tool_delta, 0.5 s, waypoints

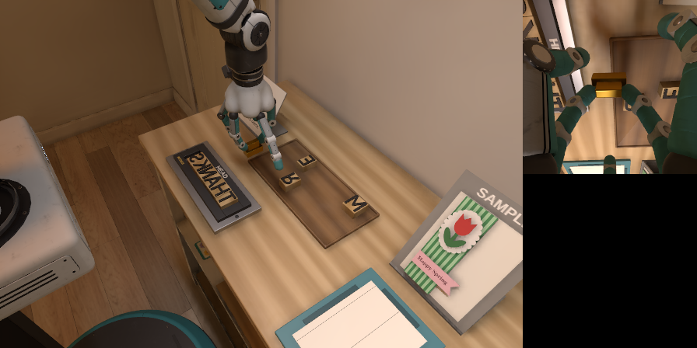R -35 528 617, 0 100 0, 91 0 -42, 106, tips 0 -45 147, 74 -24 146, 13 15 151, -69 95 129, -22 -8 152. Base. Camera 630, -2 72 69, 100 2 0

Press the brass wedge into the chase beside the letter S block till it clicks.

R479380502500500498485t500500500i500500500m494495497r500500500l507504497
